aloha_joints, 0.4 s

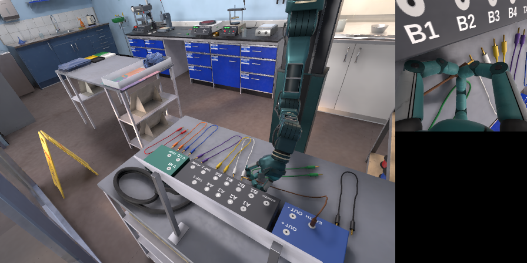R joints -16 17 93 -11 -75 136, 549 22 846, 19 -57 -80, -70 -65 30, 6, tips 0 -14 136, 3 2 134, -15 8 136. Torso joints 676. Base. Camera 1043 224 1503, -59 -54 -60, -59 79 -12
[-0.280, 0.298, 1.624, -0.191, -1.315, 2.374, 0.04, 0.000, -0.014, 0.136, 0.003, 0.002, 0.134, -0.015, 0.008, 0.136, 0.676, 0.000, 0.000, 0.000]

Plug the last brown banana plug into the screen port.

[-0.282, 0.318, 1.690, -0.189, -1.399, 2.359, 0.00, 0.000, -0.010, 0.134, 0.003, 0.002, 0.134, -0.011, 0.006, 0.134, 0.676, 0.000, 0.000, 0.000]
